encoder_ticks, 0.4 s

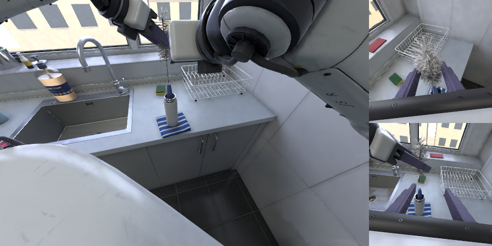R joints 89 -3 -62 106 -139 83 57, 450 213 385, 64 63 -43, 69 -72 -3, 76. L joints -10 106 37 117 -88 57 31, 526 337 381, 79 -14 -60, -18 -98 0, 53. Torso joints 330. Camera 139 41 500, 60 36 -72, 51 -86 0
3061,2009,1342,3250,465,2991,2696,76,1937,3260,2467,3380,1044,2701,2403,53,330

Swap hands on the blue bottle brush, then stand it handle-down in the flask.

3061,2008,1342,3250,464,2991,2696,76,1863,3250,2397,3418,941,2621,2454,13,330
